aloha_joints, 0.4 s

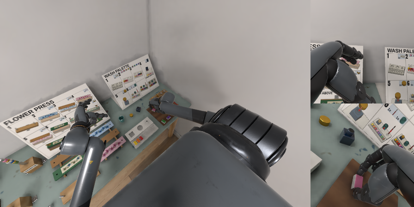R joints -7 46 -23 100 28 -38 19, 495 -344 826, 1 0 -100, 99 17 1, 13, tips 17 26 123, 25 67 125, 6 44 73, -13 41 65. L joints 2 16 -39 117 -20 -44 82, 548 -8 1073, 42 -64 -65, -91 -29 -30, 96, tips 17 13 122, 29 -106 123, 6 -107 125, -18 -107 121. Torso joints 787. Base. Camera 108 -47 1535, 48 -38 -79, -62 -78 0
[0.032, 0.284, -0.687, 2.042, -0.341, -0.765, 1.438, 1.00, 0.017, 0.013, 0.122, 0.029, -0.106, 0.123, 0.006, -0.107, 0.125, -0.018, -0.107, 0.121, -0.129, 0.811, -0.400, 1.745, 0.489, -0.664, 0.332, 0.14, 0.017, 0.026, 0.123, 0.025, 0.067, 0.125, 0.006, 0.044, 0.073, -0.013, 0.041, 0.065, 0.787, 0.000, 0.000, 0.000]

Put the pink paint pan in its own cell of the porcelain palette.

[0.030, 0.285, -0.687, 2.044, -0.342, -0.765, 1.438, 1.00, 0.017, 0.013, 0.122, 0.029, -0.106, 0.124, 0.006, -0.107, 0.125, -0.018, -0.107, 0.121, -0.162, 0.821, -0.371, 1.824, 0.467, -0.709, 0.371, 0.00, 0.018, 0.037, 0.121, 0.024, 0.057, 0.122, 0.006, 0.044, 0.068, -0.013, 0.041, 0.060, 0.788, 0.000, 0.000, 0.000]
